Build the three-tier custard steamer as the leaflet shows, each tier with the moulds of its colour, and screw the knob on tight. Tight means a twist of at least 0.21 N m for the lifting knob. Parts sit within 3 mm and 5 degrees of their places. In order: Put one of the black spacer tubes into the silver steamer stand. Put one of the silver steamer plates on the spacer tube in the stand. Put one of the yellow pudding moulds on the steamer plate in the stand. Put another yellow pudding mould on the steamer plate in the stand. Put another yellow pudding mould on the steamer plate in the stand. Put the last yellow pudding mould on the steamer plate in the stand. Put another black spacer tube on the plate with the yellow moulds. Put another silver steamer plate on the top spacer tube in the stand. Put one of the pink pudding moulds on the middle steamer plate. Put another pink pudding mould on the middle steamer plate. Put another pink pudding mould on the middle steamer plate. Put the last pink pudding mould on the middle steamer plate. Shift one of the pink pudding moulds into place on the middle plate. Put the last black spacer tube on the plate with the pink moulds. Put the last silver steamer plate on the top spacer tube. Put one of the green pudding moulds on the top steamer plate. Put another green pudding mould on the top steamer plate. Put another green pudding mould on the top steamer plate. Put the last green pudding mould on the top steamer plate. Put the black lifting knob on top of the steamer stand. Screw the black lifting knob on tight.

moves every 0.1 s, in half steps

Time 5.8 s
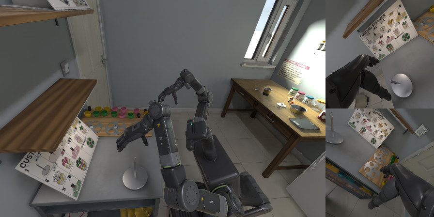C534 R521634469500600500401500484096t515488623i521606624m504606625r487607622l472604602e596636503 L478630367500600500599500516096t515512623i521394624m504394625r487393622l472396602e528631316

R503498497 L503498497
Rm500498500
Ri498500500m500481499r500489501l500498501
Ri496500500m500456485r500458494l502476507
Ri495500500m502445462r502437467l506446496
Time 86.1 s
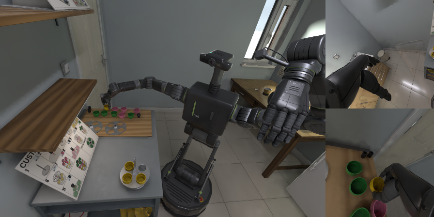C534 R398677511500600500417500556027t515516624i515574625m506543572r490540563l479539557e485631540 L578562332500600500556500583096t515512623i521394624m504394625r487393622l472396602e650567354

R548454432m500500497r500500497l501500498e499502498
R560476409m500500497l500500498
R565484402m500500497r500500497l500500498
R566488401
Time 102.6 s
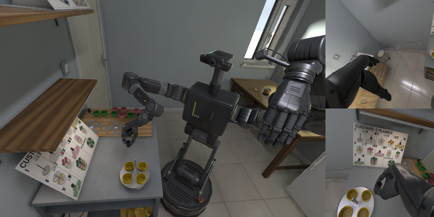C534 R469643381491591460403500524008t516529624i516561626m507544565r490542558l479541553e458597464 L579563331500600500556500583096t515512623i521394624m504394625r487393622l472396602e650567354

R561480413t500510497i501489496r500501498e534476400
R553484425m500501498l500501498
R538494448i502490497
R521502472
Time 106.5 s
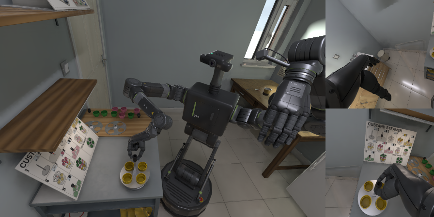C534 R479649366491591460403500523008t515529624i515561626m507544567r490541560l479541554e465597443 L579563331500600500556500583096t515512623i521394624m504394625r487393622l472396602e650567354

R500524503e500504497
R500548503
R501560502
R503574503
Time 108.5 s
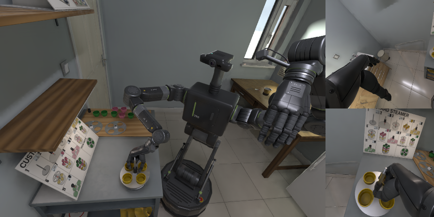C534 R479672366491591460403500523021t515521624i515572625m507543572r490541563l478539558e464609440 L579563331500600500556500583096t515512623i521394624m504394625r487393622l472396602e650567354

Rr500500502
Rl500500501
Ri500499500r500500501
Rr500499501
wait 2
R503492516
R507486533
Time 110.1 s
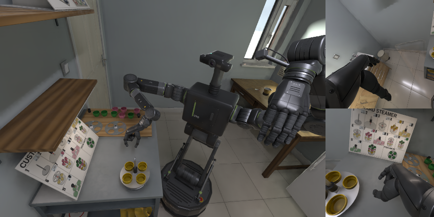C534 R467669403498591459400500506021t515521624i515572625m506543574r490540566l479539559e455609488 L578563331500600500556500583096t515512623i521394624m504394625r487393622l472396602e650567354

R441504608500480500500
R440504607501480502500
R442504605501480502500
R442504605500482500500
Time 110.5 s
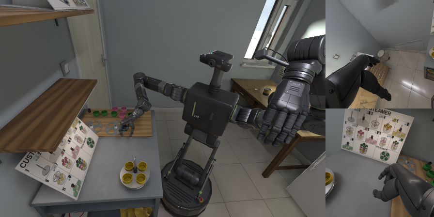C534 R455670424503591459400500492021t515521624i515572625m506543574r490540566l479539559e468619524 L578562331500600500556500583096t515512623i521394624m504394625r487393622l472396602e650567354

R440504607500482500500e615548623
R440504604500482500500e610540599
R440506604501482502500
R439506605501482502500
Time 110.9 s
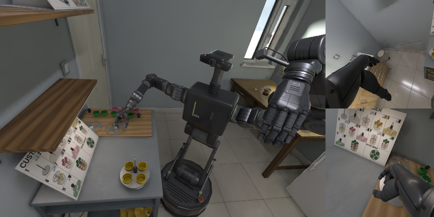C534 R444671446509591460402500480021t515521624i515572625m506543574r490540566l479539559e490627545 L579562332500600500556500583096t515512623i521394624m504394625r487393622l472396602e650567354

R440504604501482502500e570498544
R442504602500484500500e554498531
R449504592500488500500e538502521
R456502575501492502500
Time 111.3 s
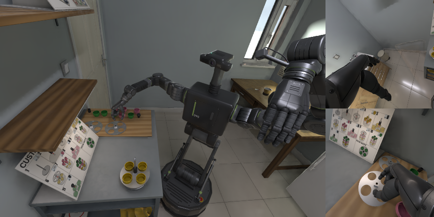C534 R432672466513591461405500470021t515521624i515572625m506543574r490540566l479539559e501627552 L579562332500600500556500583096t515512623i521394624m504394625r487393622l472396602e650567354

R471502550
R483502527501498502500
R495500509
R498498501
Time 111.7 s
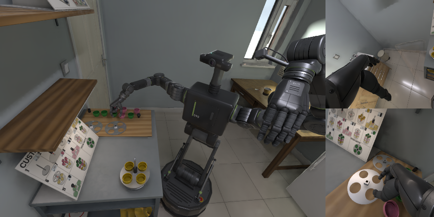C534 R428673474513591461405500468021t515521624i515572625m506543574r490540566l479539559e503627553 L579562332500600500556500583096t515512623i521394624m504394625r487393622l472396602e650567354

hold
hold
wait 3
R502500493
R501500492
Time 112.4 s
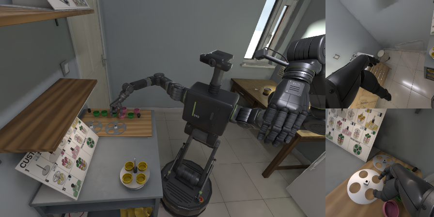C534 R428673474513591462405500468021t515521624i515572625m506543574r490540566l479539559e503627553 L579562332500600500556500583096t515512623i521394624m504394625r487393622l472396602e650567354

hold
hold
hold
R502492496e497468503 L502494499e492504491
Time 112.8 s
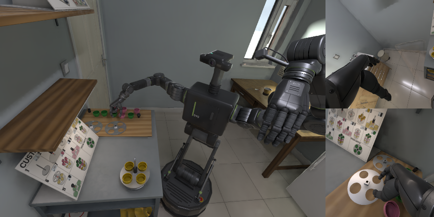C534 R428673474513591462405500468021t515521624i515572625m506543574r490540566l479539559e503627552 L579562332500600500556500583096t515512623i521394624m504394625r487393622l472396602e650567354

R503478497e490408503 L503478500e474506475
R500460497e482358500 L502460499e463496471
R500450497e481350492 L501452494500500500500e472478482
R500448497e480364488 L501452494e486462496
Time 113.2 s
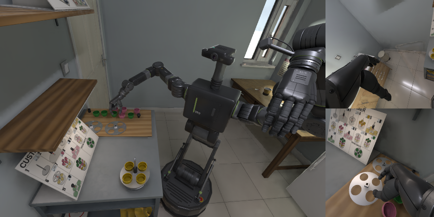C534 R428667473513591462405500468021t515521624i515572625m506543574r490540566l479539559e500604552 L579555332500600500556500583096t515512623i521394624m504394625r487393622l472396602e644566350

R500454497e482384484 L501458494e497460500
R500470497e483410483 L501472494e500470500
Re487446485 L499492493
hold
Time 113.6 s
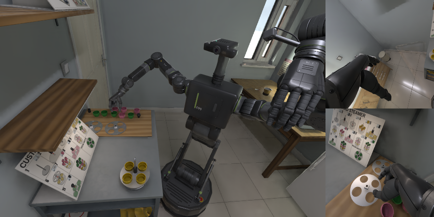C534 R428661473513591462405500468021t515521624i515572625m506543574r490540566l479539559e497585549 L579550332500600500556500583096t515512623i521394624m504394625r487393622l472396602e644560350

hold
hold
hold
hold
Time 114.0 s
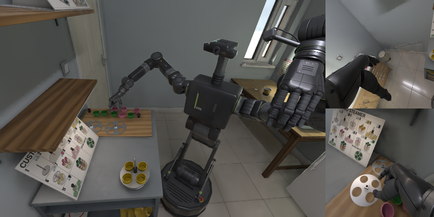C534 R428660473513591462405500468021t515521624i515572625m506543574r490540566l479539559e497585549 L579550332500600500556500583096t515512623i521394624m504394625r487393622l472396602e644560350

B506504500
B516511500
B525517501
B526517501
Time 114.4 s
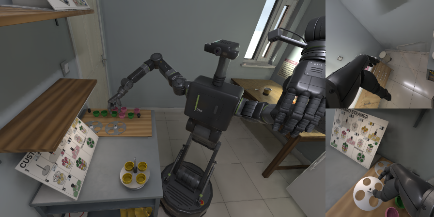C534 R428660465513591461405500468021t515521624i515572625m506543574r490540566l479539559e496585542 L579549324500600499556501583096t515512623i521394624m504394625r487393622l472396602e644560343

R503498487 B518511501
hold
hold
R501498520497500500500
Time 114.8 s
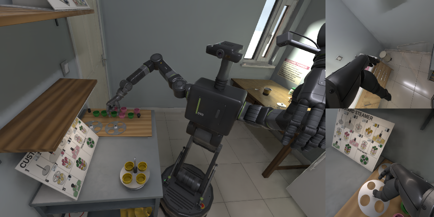C534 R428660459513592462405500468021t515521624i515572625m506543574r490540566l479539559e497585536 L579550317500600500556500583096t515512623i521394624m504394625r487393622l472396602e644560338

hold
hold
hold
R500498490
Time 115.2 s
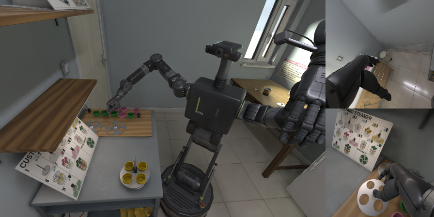C534 R428660461513591461405500467021t515521624i515572625m506543574r490540566l479539559e496585537 L579550320500600500556500583096t515512623i521394624m504394625r487393622l472396602e644560338

hold
hold
hold
R502510499
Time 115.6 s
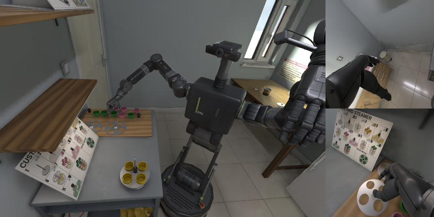C534 R427660461513591461405500467021t515521624i515572625m506543574r490540566l479539559e496585537 L579550320500600499556500583096t515512623i521394624m504394625r487393622l472396602e644560338

R500522497
R502544499
R500564500
R500582503
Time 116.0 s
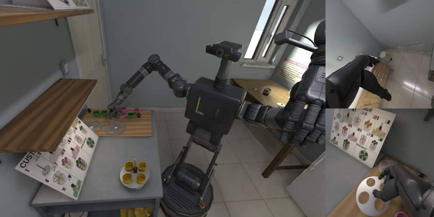C534 R428671461513591461405500467021t515521624i515572625m506543574r490540566l479539559e493587535 L579550320500600500556500583096t515512623i521394624m504394625r487393622l472396602e644560338

R500588503
R500580503
R502562499t500503500i500499500e474522485
R502538499t500505500i500496500e489524496
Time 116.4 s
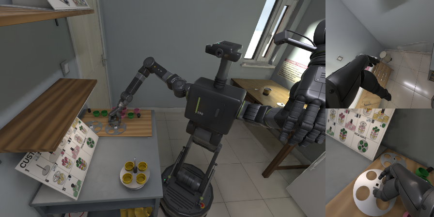C534 R428686462514591461406500467020t515523624i516572625m506543574r490540566l479539559e486591530 L579550320500600500556500583096t515512623i521394624m504394625r487393622l472396602e644560338

R500520497t500505500e496522501
Rt500505500
R500502500t500504500i500496500
Rt500504500
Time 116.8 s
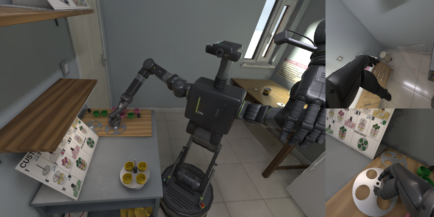C534 R427688462513591461405500467013t515528624i516568625m506543574r490540566l479539559e485593530 L579550320500600499556500583096t515512623i521394624m504394625r487393622l472396602e644560338

Rt499504500i499496500
Rt499502500i499496500
Rt500499500i500496500
Ri500495500
Ri500497500
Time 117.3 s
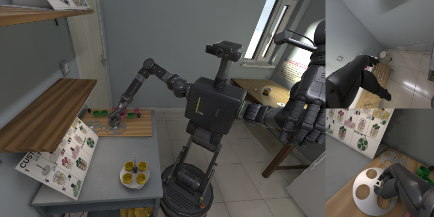C534 R427688462513591461405500468009t515529625i515563626m506543574r490540566l479539559e485593530 L579550320500600500556500583096t515512623i521394624m504394625r487393622l472396602e644560338

Rt500506499i500496499
Rt500511497i501493497m500500497r500500498l500501498
Rt501513496i502490496r500500497l501500497
Rt501512497m500500497l501501497
Ri502489497m500500497r500500497l501501497
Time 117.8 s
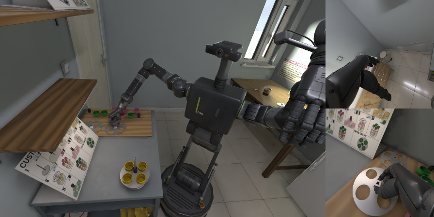C534 R427688462513591462405500468006t515532624i516562625m506543571r490540563l479539556e485593530 L579550320500600500556500583096t515512623i521394624m504394625r487393622l472396602e644560338

Rm500500497r500500497
Rm500500497l500500498
Rm500500497r500500497l500500498
hold
R500496497m500500497r500501497l500501498
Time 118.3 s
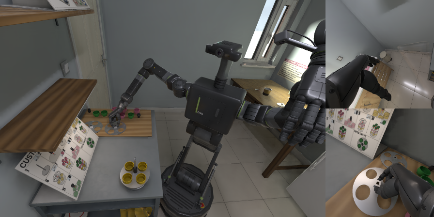C534 R427688462513591462405500468006t515532624i516562625m506544567r490540559l479540553e485593530 L579550320500600500556500583096t515512623i521394624m504394625r487393622l472396602e644560338

R502482499
R503466495m500500497l500501498
R512448477500494500500m500501498r500501499e504454492
R523436452500486500500e497448484
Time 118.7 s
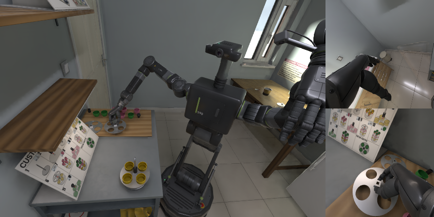C534 R428681460514591462406500465006t515532624i516562625m506544563r490541557l478541551e486588530 L579550320500600500556500583096t515512623i521394624m504394625r487393622l472396602e644560338

R537436428500476500500e496462485
R544438412500470500500t502511497m500501499r499501499e496488493
R549446405500466500500e494512499
R548444404500466500500e488522495
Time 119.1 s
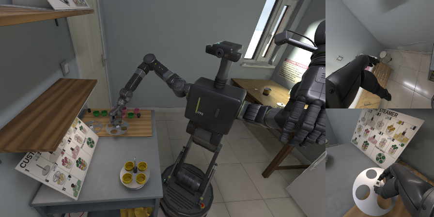C534 R436671445521592465414500449007t515532624i516562625m506545562r490542556l478541551e485584528 L579550319500600500556500583096t515512623i521394624m504394625r487393622l472396602e644560338

R546444405499464498500
R546446405499460498500
R546444405500458500500
R544446409500460500500
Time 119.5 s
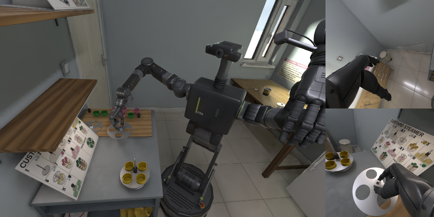C534 R446660427529591472431500428007t515532624i516562625m506545562r490542556l478541551e480590525 L579550320500600500556500583096t515512623i521394624m504394625r487393622l472396602e644560338

R544446412500462500500
R544446412500460500500
R544448412499460498500
R544450409499460498500
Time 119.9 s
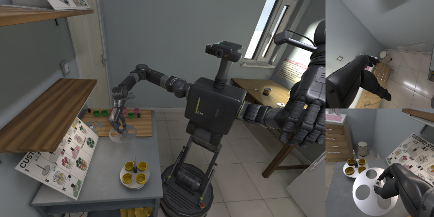C534 R455648408537591482456500410007t516532624i516562625m506545562r490542556l478541551e470600515 L579550319500600500556500583096t515512623i521394624m504394625r487393622l472396602e644560338

R548454404497460500500
R551460401498462501500
R552468397500462500500e454548385
R552476397500464500500
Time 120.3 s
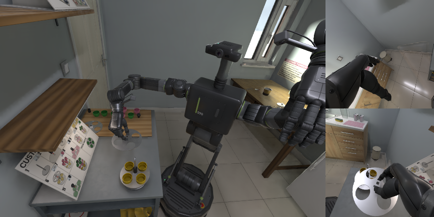C534 R465641388540591493482500402007t516532624i516562625m506545562r490542556l478541551e460611495 L579550319500600500556500583096t515512623i521394624m504394625r487393622l472396602e644560338

R556486394500466500500
R557494396498470501500
R549502408498476501500
R540508426498482501500
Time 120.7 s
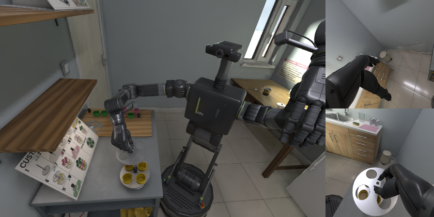C534 R475641369541591501502500400007t516532624i516562625m506545562r490542556l478541551e457617470 L579550319500600500556500583096t515512623i521394624m504394625r487393622l472396602e644560338

R525514458500490500500
R511514485
R501510502
hold
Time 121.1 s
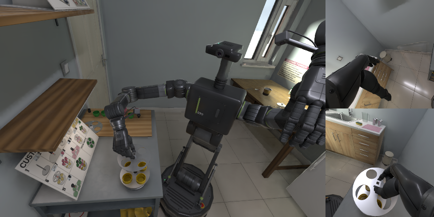C534 R478644365541591502505500400007t516532624i516562625m506545562r490542556l478541551e457619464 L579550319500600500556500583096t515512623i521394624m504394625r487393622l472396602e644560338

hold
hold
hold
R503496500
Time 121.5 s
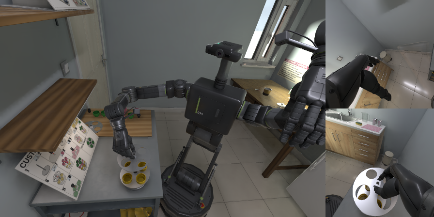C534 R477644365541591502505500400007t516532624i516562625m506545562r490542556l478541551e457619464 L579550319500600500556500583096t515512623i521394624m504394625r487393622l472396602e644560338

R503496503
R504494505
hold
hold
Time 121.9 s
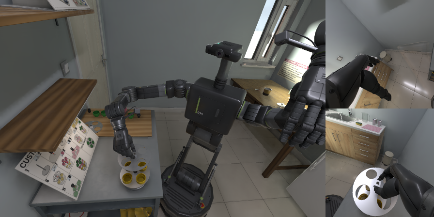C534 R478644365541591502504500400007t516532624i516562625m506545562r490542556l478541551e457619464 L579550319500600500556500583096t515512623i521394624m504394625r487393622l472396602e644560338

hold
hold
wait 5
Rt503511497i501490497r500501500
R503500503500502500500
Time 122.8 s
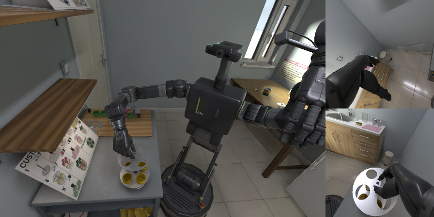C534 R478644365541591502504500400007t516532624i516562625m506545562r490543556l478541551e457619464 L579550319500600500556500583096t515512623i521394624m504394625r487393622l472396602e644560338

R504504505500504500500
R504506505
R503508503
R503508500
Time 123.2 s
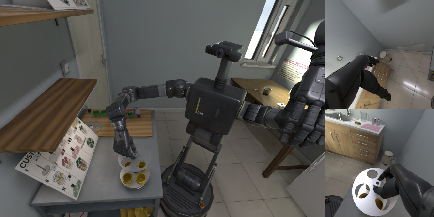C534 R478646366541591501503500400007t517532624i515562625m506545562r490543556l478541551e457620465 L579550319500600500556500583096t515512623i521394624m504394625r487393622l472396602e644560338

R503510500
R503510500t500511497
R501510502
R501508502
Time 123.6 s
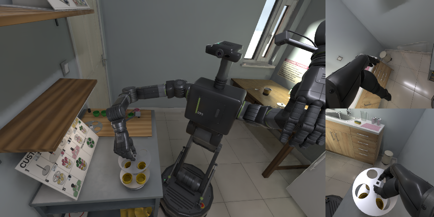C534 R478648366541591501503500400007t517532624i515562625m506545562r490543556l478541551e457621465 L579550319500600500556500583096t515512623i521394624m504394625r487393622l472396602e644560338

R501508502
R501510502
R503510503
R503508503
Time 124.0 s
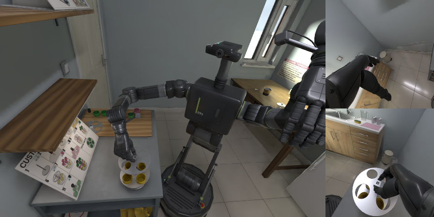C534 R478651366541591501503500400007t516532624i515562625m506545562r490543556l478541551e457622466 L579550319500600500556500583096t515512623i521394624m504394625r487393622l472396602e644560338

R501504502
R501502502
hold
hold
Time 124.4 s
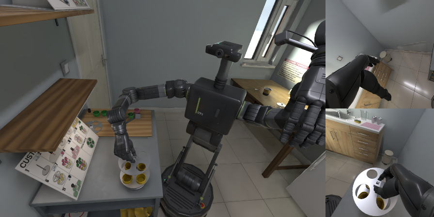C534 R478652366541591501503500400007t516532624i515562625m506545562r490543556l478541551e458622466 L579550319500600500556500583096t515512623i521394624m504394625r487393622l472396602e644560338

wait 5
R503510503
R503524503
R501542502e502510506
R500552503e504512505
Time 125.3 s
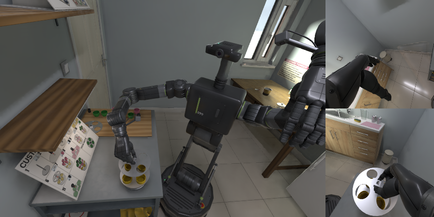C534 R478656366541591501503500400007t516532624i515562625m506545562r490543556l478541551e458623466 L579550319500600500556500583096t515512623i521394624m504394625r487393622l472396602e644560338

R500552503t500511497
R501544502
R503532503
R503518503t500508498i501492498
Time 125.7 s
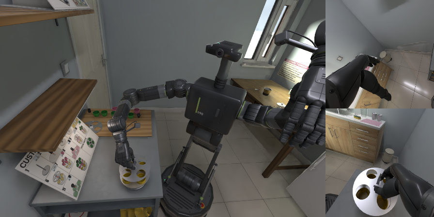C534 R478666366541591501503500400007t515532624i515562625m506545562r490543556l478541551e459626467 L579550319500600500556500583096t515512623i521394624m504394625r487393622l472396602e644560338

R501508502t500503499i500497499
Rt501499500i500501500
Rt501499500i500501500
Rt501498500i500502500
Rt500498500i500502500
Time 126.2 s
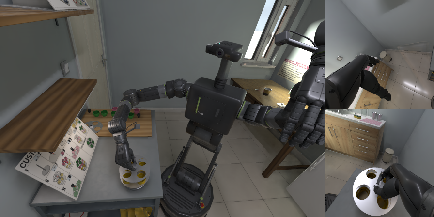C534 R478667366541591501503500400009t516530624i515564625m506545562r490543556l478541551e459627467 L579550319500600500556500583096t515512623i521394624m504394625r487393622l472396602e644560338

Rt500494500i500505500m500500502r500499501l500499501
Rt500492500i500507500m500497504r500500503l501498503
Rt499492500m500498507r500499504l501498505
Rm500498508r500497505
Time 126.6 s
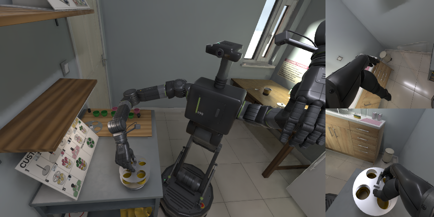C534 R478667366541591501503500400019t516523624i515571625m506543566r490542559l479539554e459627467 L579550319500600500556500583096t515512623i521394624m504394625r487393622l472396602e644560338

Rt500498500m500500506r500497504
Rm500501505r500498504l500500502
Rm500500502r500500502
Rt500501500m500501502r500500502l500500502
hold
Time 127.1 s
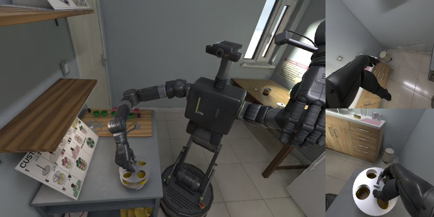C534 R478667366541591501503500400021t516521624i515572625m506544574r490539565l478539558e459627467 L579550319500600500556500583096t515512623i521394624m504394625r487393622l472396602e644560338

Rr500500502l500500502
Rr500501501
Rr500501501
R494494502
R480488501l501500500
R458482509
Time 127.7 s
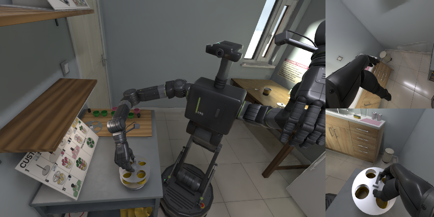C534 R476666366541591501503500400021t516522624i515572625m506544574r490540566l478539559e459627467 L579550319500600500556500583096t515512623i521394624m504394625r487393622l472396602e644560338

R437476524500498503500
R430478550499498506500
R443486581499496508500
R459498607499496508500 L503498503
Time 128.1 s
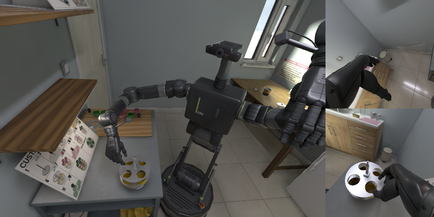C534 R463663375538592501504500400021t516522624i515572625m506544574r490540566l479539559e458624474 L579550319500600500556500583096t515512623i521394624m504394625r487393622l472396602e644560338

R471502615499496511500
R473504618499496511500
R475506614499496511500
R473506615500496510500
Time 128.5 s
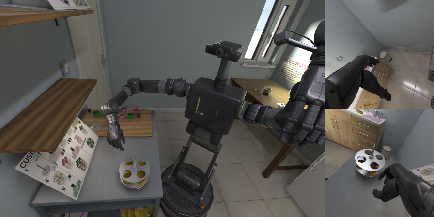C534 R457664398531595501507499400021t516522624i515572625m506544574r490540566l479539559e461616495 L579550319500600500556500583096t515512623i521394624m504394625r487393622l472396602e644560338

R475506614500494510500
R475504614499494511500t500494500i500506500
R473506615500496513500t500489500i500511500
R473506615500496513500t500488500i500511500e542430564
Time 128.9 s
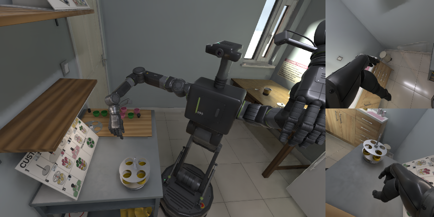C534 R451666421523597501510499401028t515517624i515577626m506544574r490540566l479539559e468602511 L579550319500600500556500583096t515512623i521394624m504394625r487393622l472396602e644560338

R475506614499494511500
R475506614499494511500
R473506615500494513500
R473506615500496513500
